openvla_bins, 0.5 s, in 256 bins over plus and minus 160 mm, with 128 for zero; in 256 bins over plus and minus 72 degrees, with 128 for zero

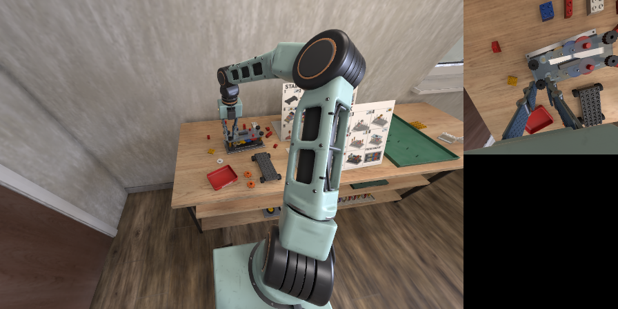R -8 -93 760, 0 67 75, 98 -14 12, 23. Base. Head -8 48. Camera 605, 0 -67 -74

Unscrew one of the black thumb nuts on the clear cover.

128 127 127 128 125 124 69 128 128 128 128 128
